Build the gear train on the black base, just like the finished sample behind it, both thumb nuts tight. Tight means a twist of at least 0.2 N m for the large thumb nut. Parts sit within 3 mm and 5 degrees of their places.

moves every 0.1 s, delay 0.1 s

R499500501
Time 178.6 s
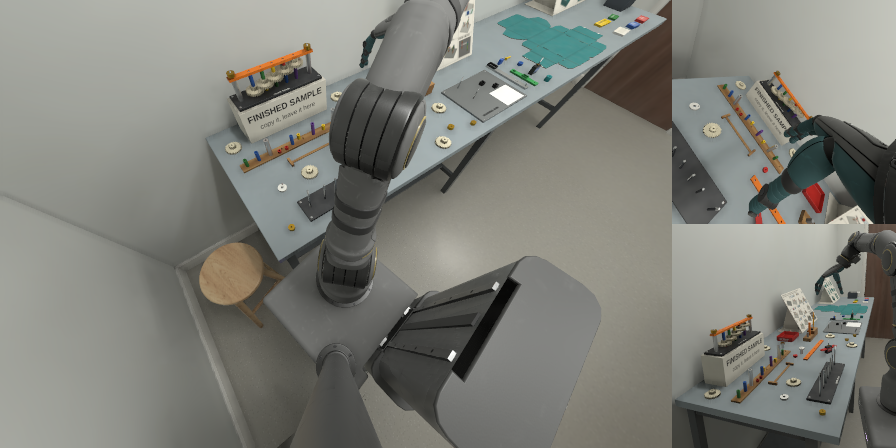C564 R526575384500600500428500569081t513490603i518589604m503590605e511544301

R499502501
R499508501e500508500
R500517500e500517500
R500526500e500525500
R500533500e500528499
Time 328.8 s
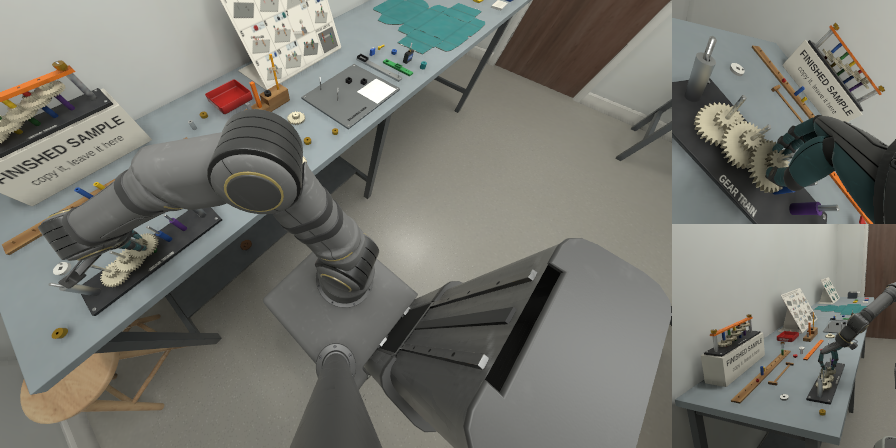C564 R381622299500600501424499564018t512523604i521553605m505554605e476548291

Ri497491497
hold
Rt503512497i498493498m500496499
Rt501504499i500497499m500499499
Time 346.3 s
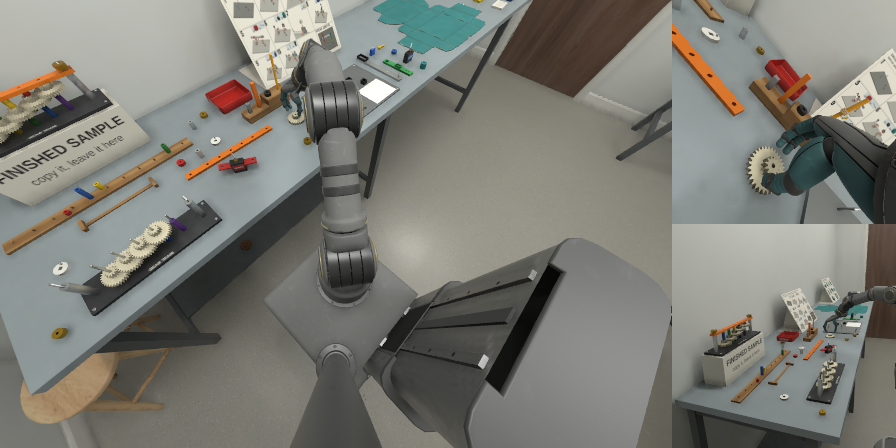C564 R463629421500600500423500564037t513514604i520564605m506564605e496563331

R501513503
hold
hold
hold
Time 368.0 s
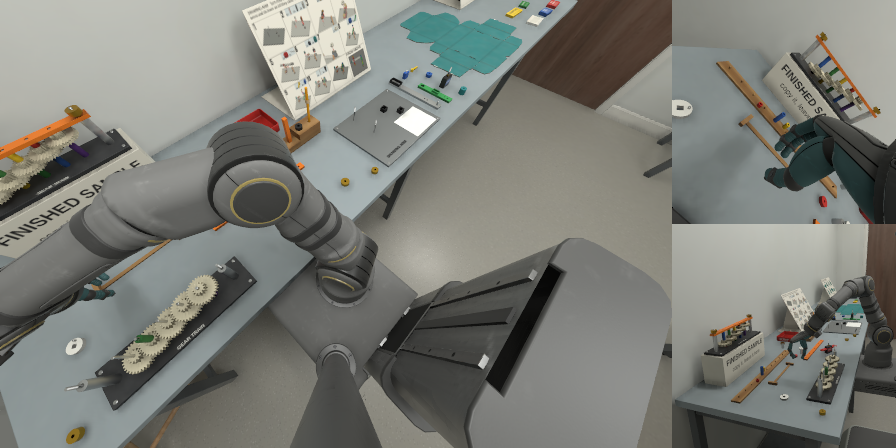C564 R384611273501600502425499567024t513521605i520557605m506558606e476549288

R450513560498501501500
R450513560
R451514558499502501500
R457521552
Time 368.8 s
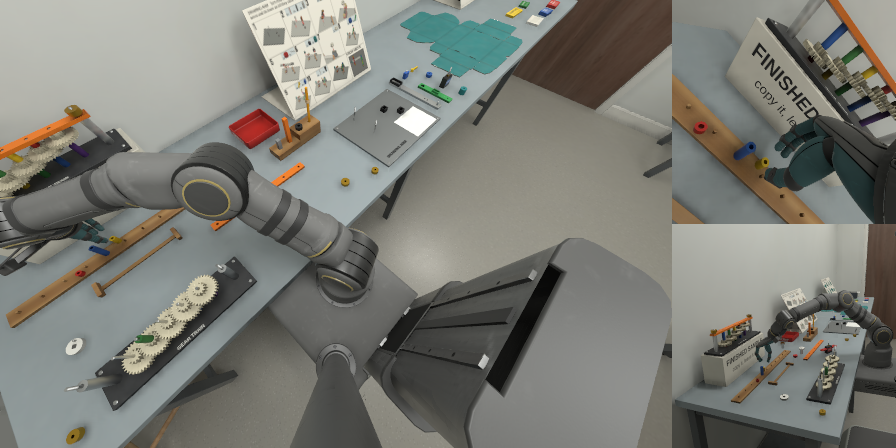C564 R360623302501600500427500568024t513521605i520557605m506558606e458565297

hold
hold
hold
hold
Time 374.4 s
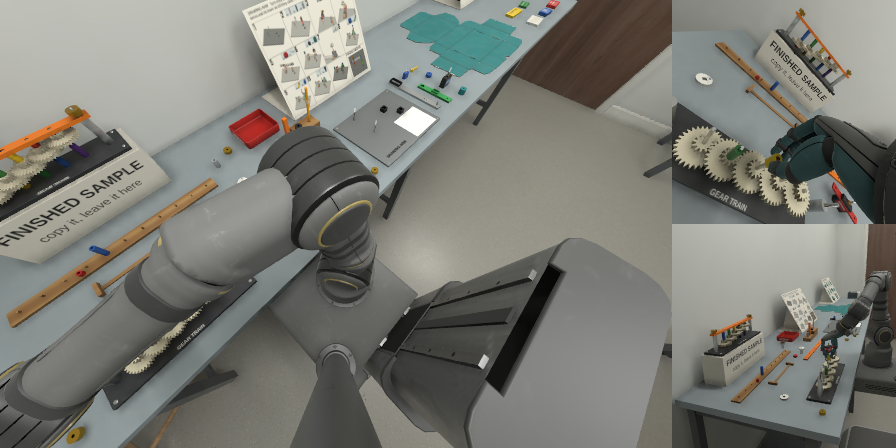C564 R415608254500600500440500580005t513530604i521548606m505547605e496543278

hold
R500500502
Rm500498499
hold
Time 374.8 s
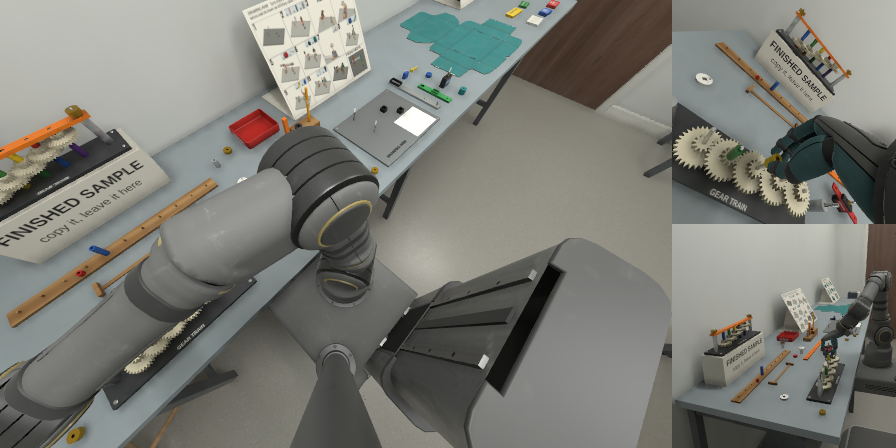C564 R415609254500600500440500580006t514529605i521548606m505547605e496543278

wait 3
Rt501508497
hold
hold
R500500502500500501500
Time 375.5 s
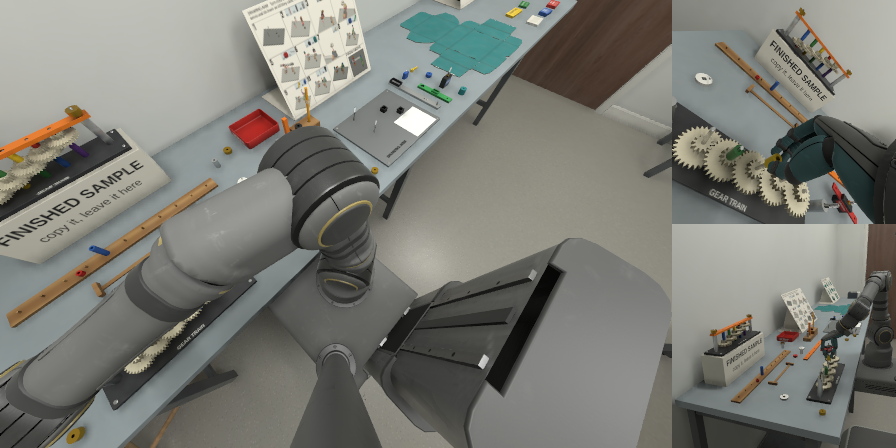C564 R415609254500600500440500580006t514529604i521548606m505547605e496543278

R500502502502500502500
R500504502502500503500
R501505502
R501506502
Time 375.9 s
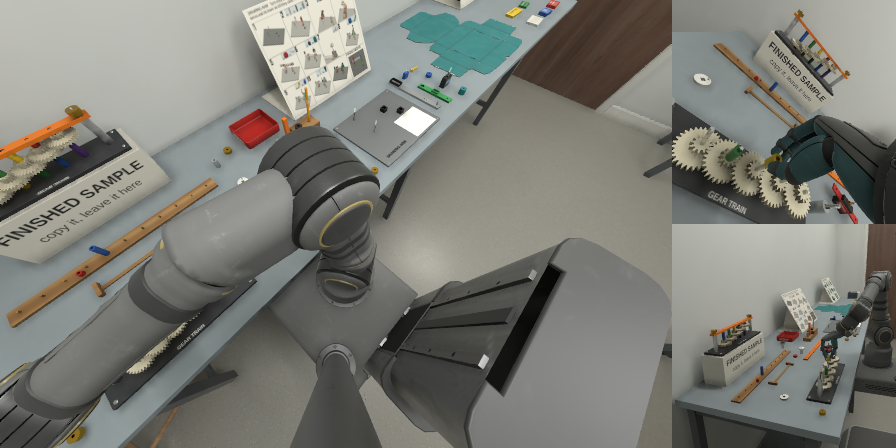C564 R415610254497600501440497580006t514529604i521548606m505547605e496543278

R501506502
R500507501
R500507501
R500507501
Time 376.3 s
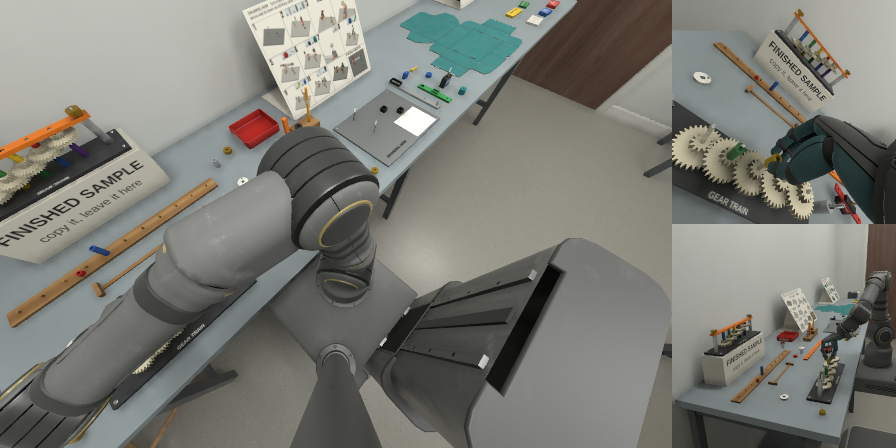C564 R415612254497600502440497580006t514529604i521548606m505547605e496543278

R500507501
R500507501
R500507501
R500506501
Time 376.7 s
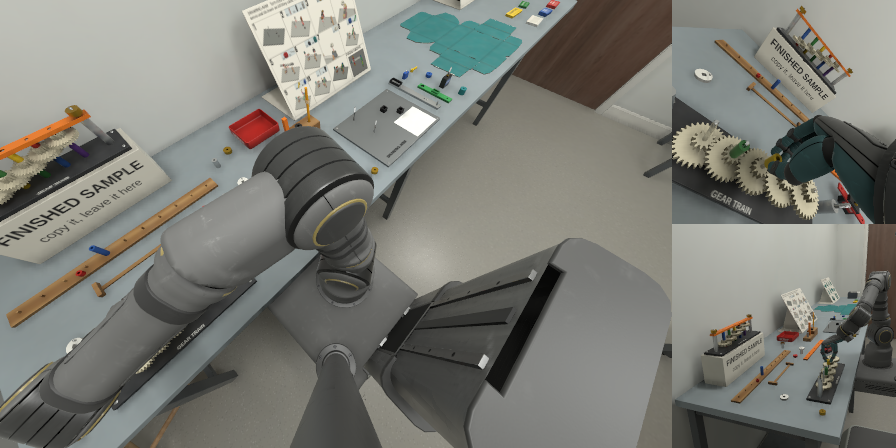C564 R415614254497600502440497580006t514529604i521548606m505547605e494543279

R500506501
R500506501
R500507501
R500506502
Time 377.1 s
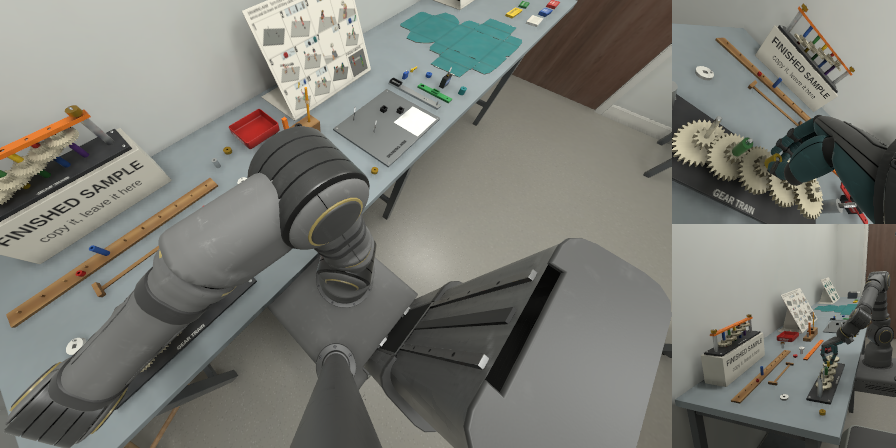C564 R415616254497600502440497580006t514529604i521548606m505547605e493543279

hold
hold
hold
R500500501
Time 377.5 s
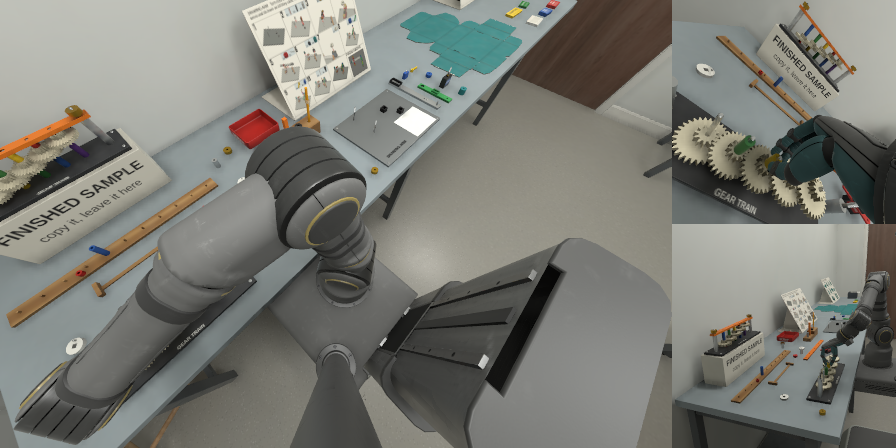C564 R415617254497600502440497580006t514529604i521548606m505547605e493543279

hold
hold
R500499501t500504499i499497499m500499500
R500498501t500499500i500499500m500499500
Ri500501500m500501500
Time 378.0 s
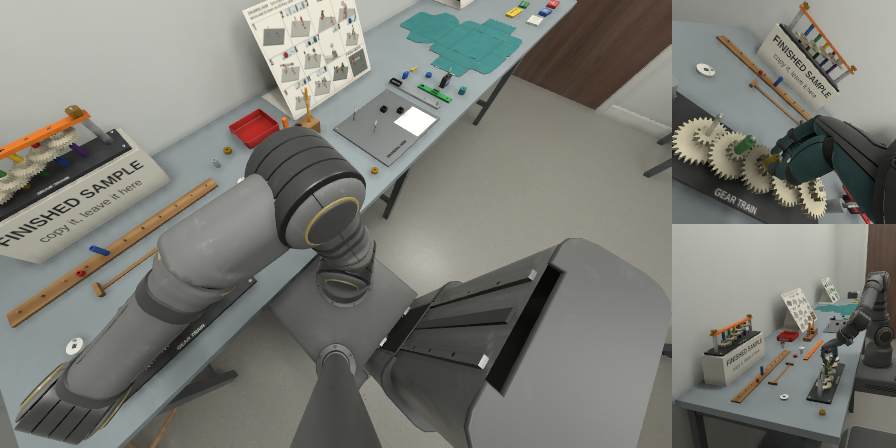C564 R415617254497600502440497580007t513528604i521548606m506547606e493543279

R500496501t500498500i500502500m500502500
R500489501t500498500i500503500m500503500
R498480503t500497500i500503500m500504500
R487472510500497500500t500493500i500508500m500509500
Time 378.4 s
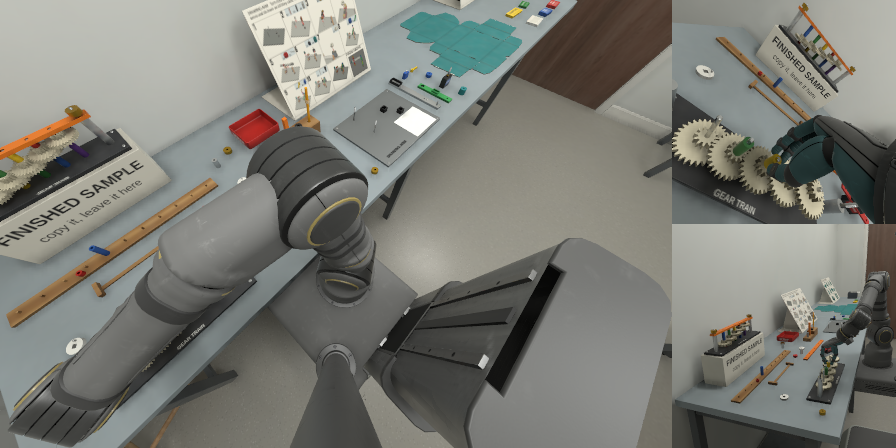C564 R415615254497600502440497580012t513526604i521551606m506550605e494543279

R474469519500495500500t500495500i499507499
R459477529500492499500t500497500
R448489536500491499500
R441499541500491499500e463509520
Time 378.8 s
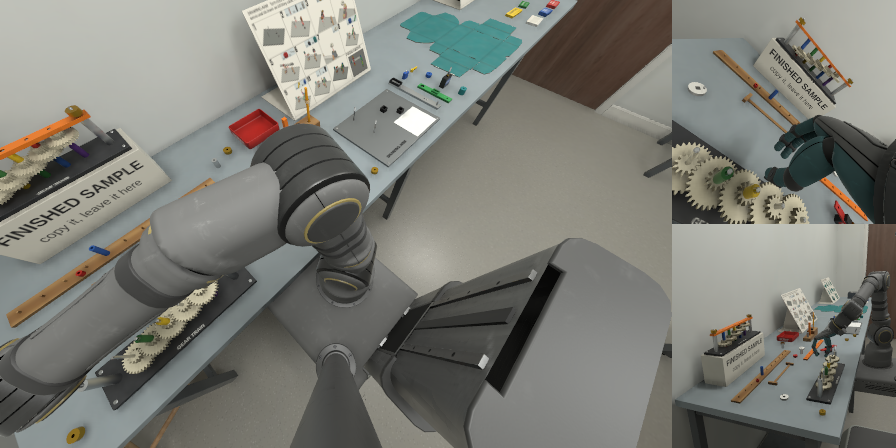C564 R405607261498600502435498576024t513521604i520558605m506557605e492543280

R438505543500490500500e459513523
R437507544499490500500e457516525
R437508544499490500500e457520525
R437508543499490500500i500499500
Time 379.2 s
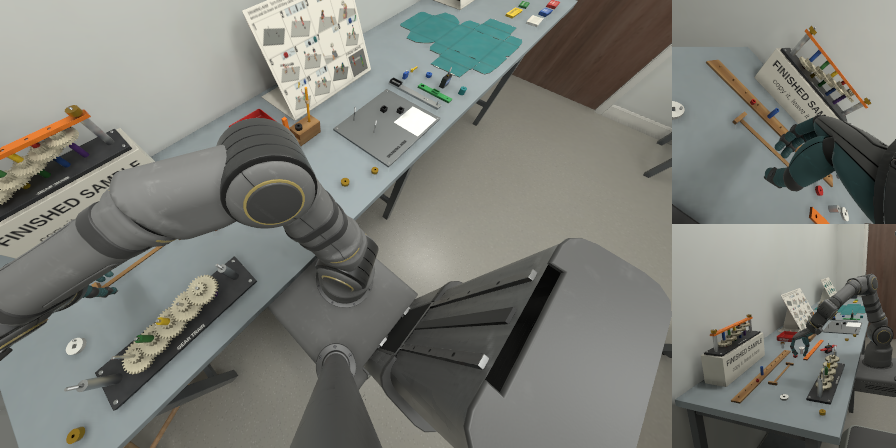C564 R389608272499600501429499570024t513521604i520558605m506557605e482546285

R437508544500490500500
R437508544500491500500
R438509542500491500500
R445517538500491500500
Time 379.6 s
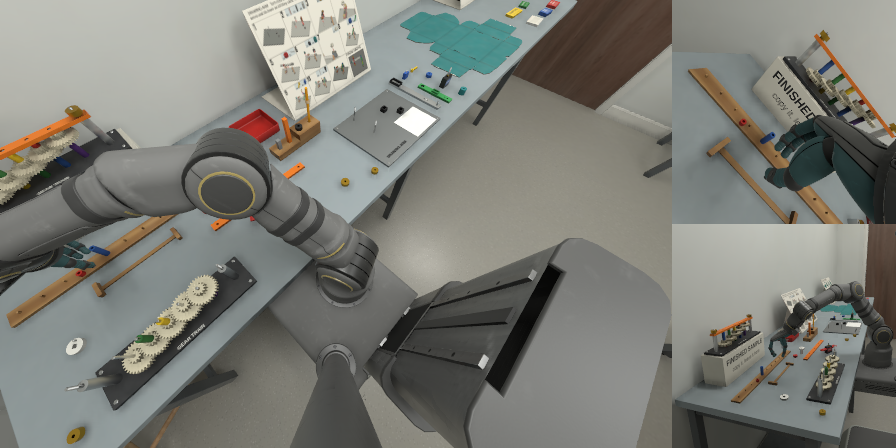C564 R367611286500600500421500561024t513521604i520557605m506558605e465557293

R455524531500491501500
R471525521
R485521511
hold
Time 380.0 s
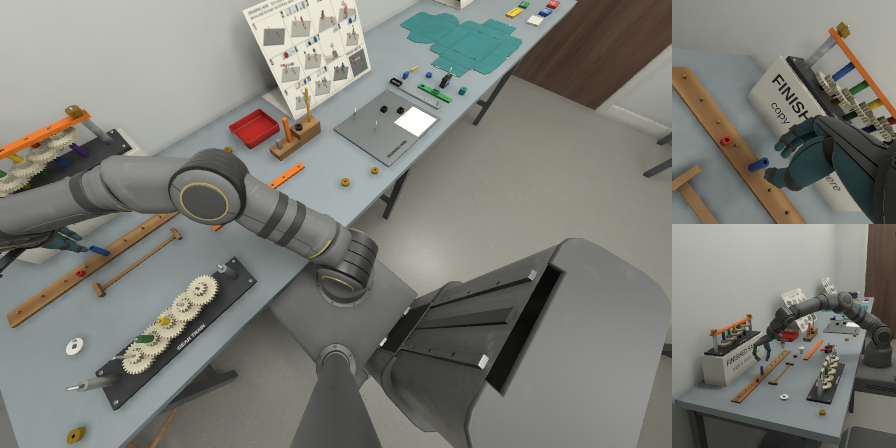C564 R356618294500600500417500555024t513521604i520557605m506558605e456567296

R498506502
hold
R500501501
hold
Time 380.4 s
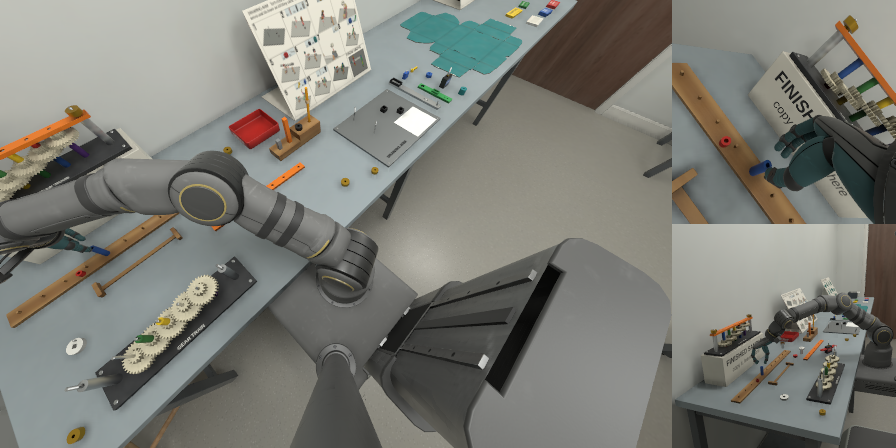C564 R355619294500600500417499555024t513521604i520557605m506558605e456567296

hold
hold
hold
R501499500
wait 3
R501499501
hold
hold
R501509501
R502518501
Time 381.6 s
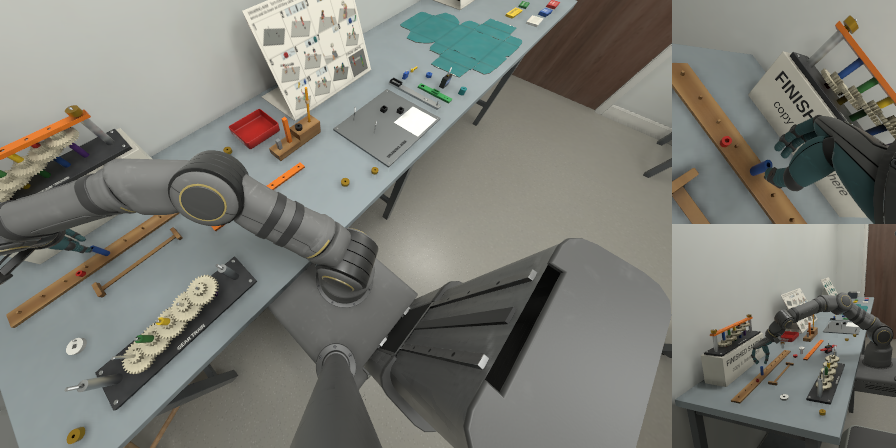C564 R355620294500600500417499555024t513521604i520557605m506558605e456567296

R502526501499500499500
R502526500
R501519500
R501511500500499500500
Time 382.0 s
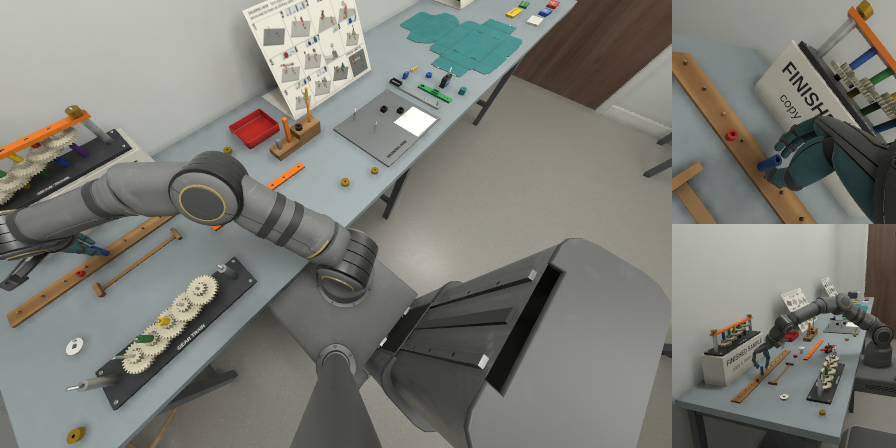C564 R355627294500600500417500555024t513521604i520557605m506558605e455568297

R501504501
hold
hold
hold
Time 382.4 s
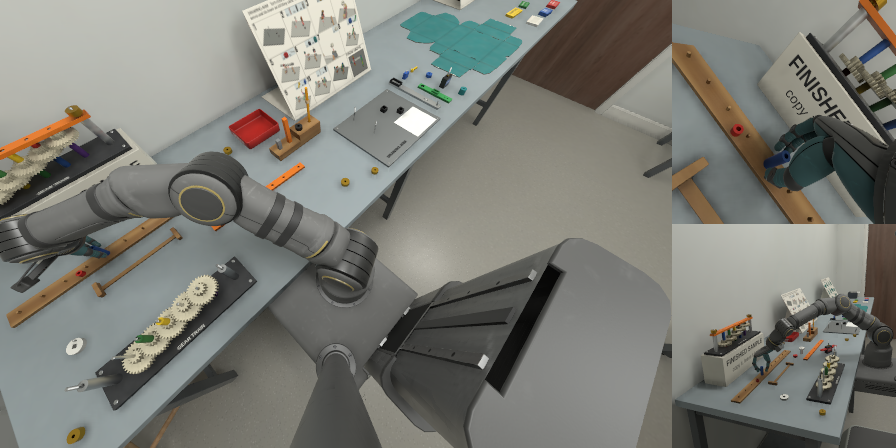C564 R355629294500600500416500554024t513521604i520557605m506558605e455568297

Rt500505500i500496500m500494500
hold
Ri500496500m500494500
Rt500504500i500496500m500494500
Rt500504500i500496500m500494500
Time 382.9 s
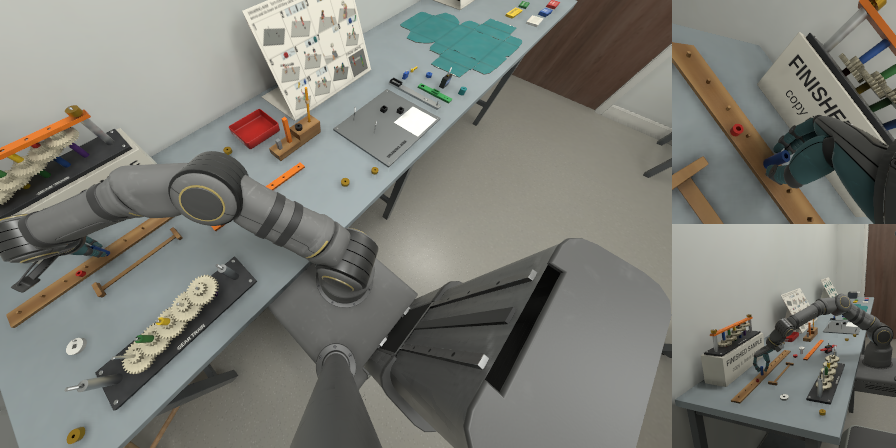C564 R355629294500600500416500554014t513526604i520553605m506551606e455568297

Rt499504500i500496500m500494500
Rt499504500i500496500
Rt499500500i500495500m500499499
Rt500504499i500499500m500497498
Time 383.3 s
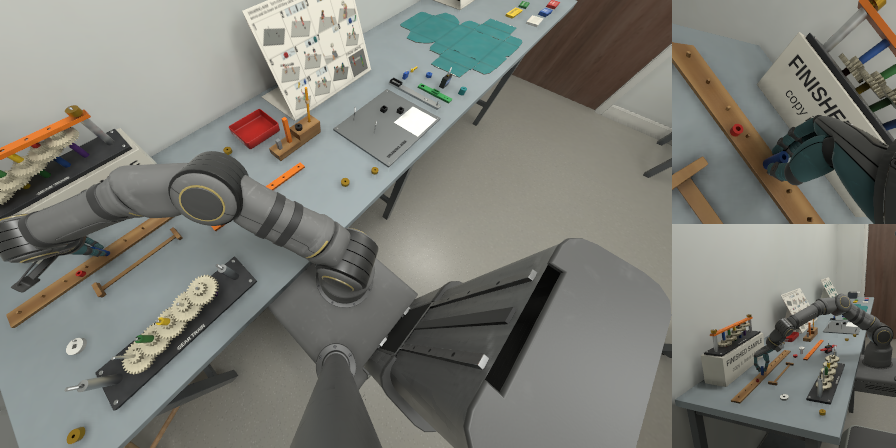C564 R355629294500600500416500554008t513528605i520549606m506547606e455568297

Rt501508497i499498499m499495497
Rt501510497
hold
R501496501t500507498i499497499m500495498
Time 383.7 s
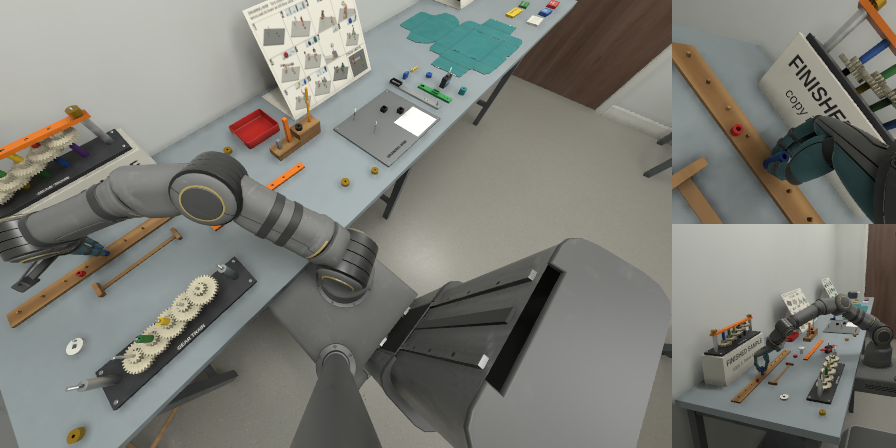C564 R355629294500600500416500554006t513529604i520550606m505547606e455568297

R501490501t500506498
R505479496500501500500e505494501
R512467486500502500500
R523462473
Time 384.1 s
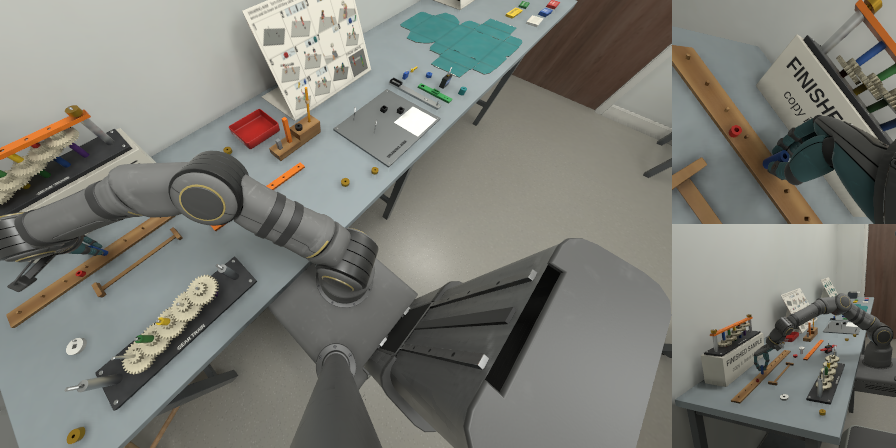C564 R356625293500600500416500555006t513529604i520550606m505547606e456567297

R534465460500503500500
R542471450500503500500
R546476445500504500500t500508498i500496498
R548478443t500509497i499495498m500495498
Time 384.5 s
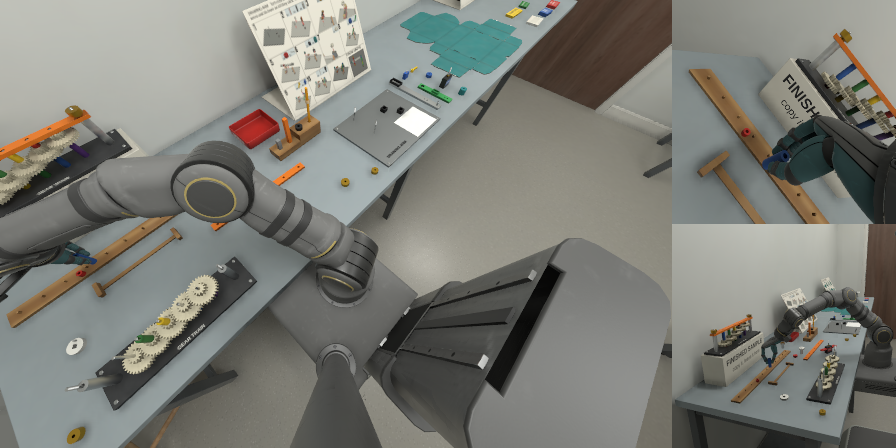C564 R366615281500600500418500557006t513529604i520550605m505547606e464557292

R549479443500504499500t500510497m500494497
R549479443
R549479443500504499500
R549479442500504499500e521488483
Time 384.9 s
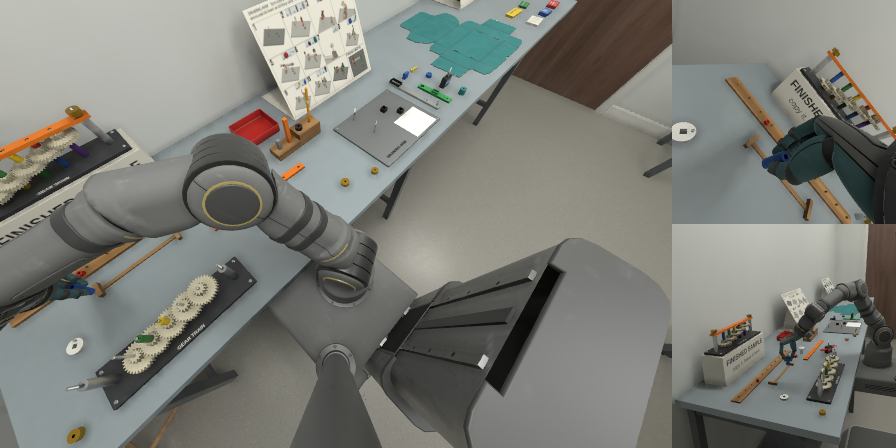C564 R378610266500600500420500560006t513529604i520549605m506547606e471552287

R549479442500504500500e518491484
R546486446
R541497452500503499500
R531507464
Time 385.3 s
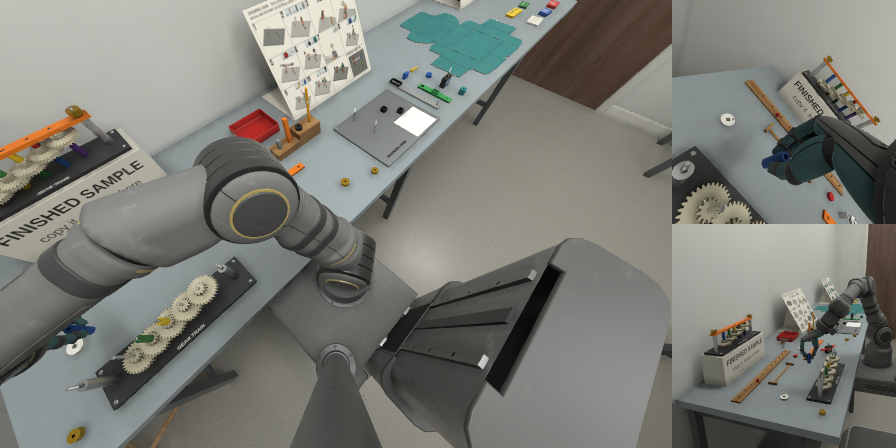C564 R395603246499600500422499563006t513529604i520549605m506547606e478548281

R519512478499502499500t499507498i500497499m499496498
R509511491
R504507498
hold
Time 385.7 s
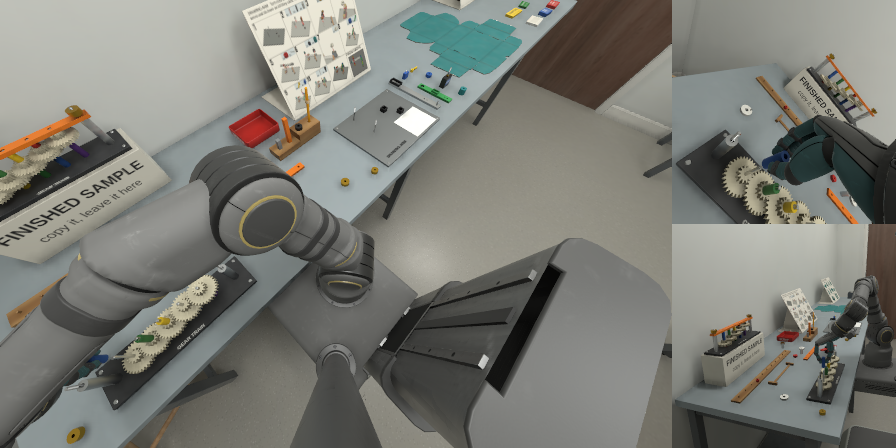C564 R401606239500600500424500565006t513529604i520549605m505547606e478548279

hold
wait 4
R499499502
hold
hold
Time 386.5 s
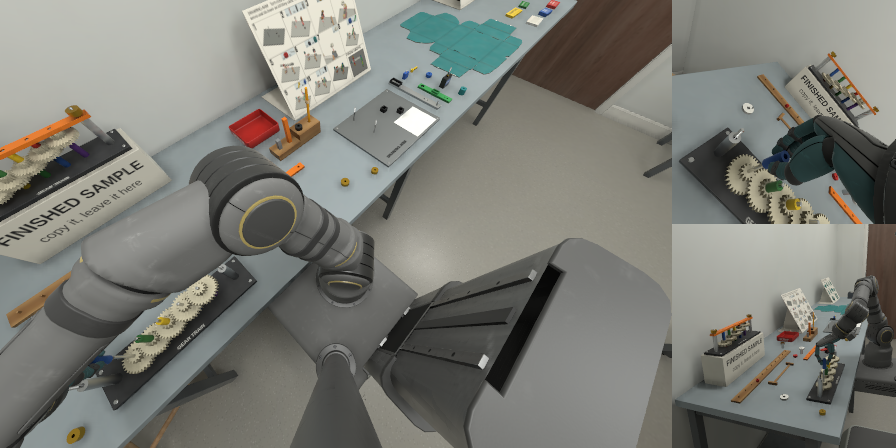C564 R401607239500600499424501565006t513529604i520549605m505547606e478548279

hold
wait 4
R500501501501500500500
R500503502501500499500
R500504502501500498500
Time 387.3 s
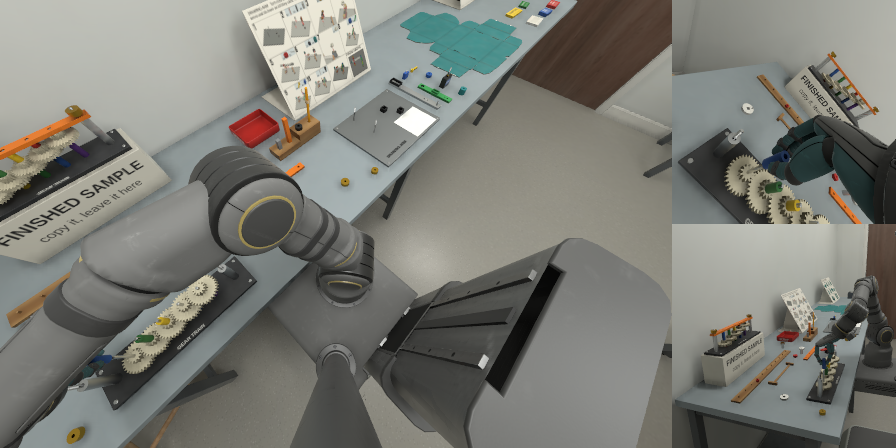C564 R401607239500600500424500565006t513529604i520549605m505547606e478548279

R500505502
R500505501
R500506501
R501506501
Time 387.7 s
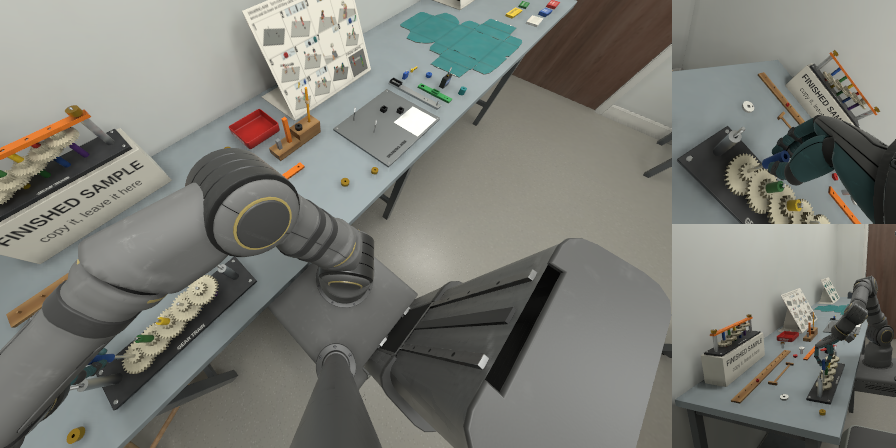C564 R401609239502600501424501565006t513529604i520549605m505547606e477549279

R501506501
hold
R500502501
R500501502
